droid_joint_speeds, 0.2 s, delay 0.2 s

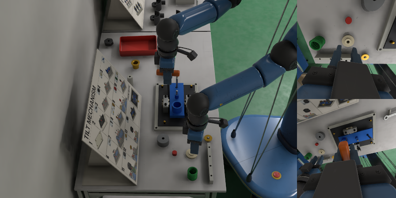R joints -21 37 64 0 -102 51, 610 -12 195, 0 0 -100, -50 -86 0, 21. L joints 0 31 50 0 -81 -36, 609 213 57, 0 0 -100, -59 -81 0, 30. Torso joints 844. Base. Camera 1071 986 1286, -24 -63 -74, -92 40 -4

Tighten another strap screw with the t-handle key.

[-0.07, -0.11, 0.19, 0.00, -0.08, -1.90, 0.89, 0.00, 0.01, -0.03, 0.00, 0.01, 0.00, 0.68, 0.000, 0.000, 0.000, 0.00]
